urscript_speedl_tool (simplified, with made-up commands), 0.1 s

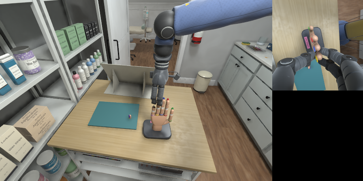R 113 439 481, 1 99 -13, -36 -12 -93, 6, tips 0 -16 177, 15 15 178, -15 12 177. Camera 1569, 0 61 79, 100 0 0

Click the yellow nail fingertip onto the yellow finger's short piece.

speedl(in_tool([0.000, 0.000, 0.000, 0.00, 0.00, 0.00]), a=5)
rq_move(255)
set_thumb([0.000, 0.000, 0.000])
set_index([0.000, 0.000, 0.000])
set_middle([0.000, 0.000, 0.000])
